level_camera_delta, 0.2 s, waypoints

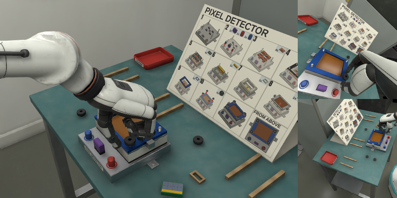R -55 513 549, -1 100 0, 91 1 41, 22, tips 21 36 177, 22 97 178, 9 62 105, -14 57 94, -30 56 84. Base. Camera 611, -1 59 81, 100 2 0

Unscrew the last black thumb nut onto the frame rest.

R500499501500521499499t500500500i500499500m500500500r500500500l501500500 B500500500
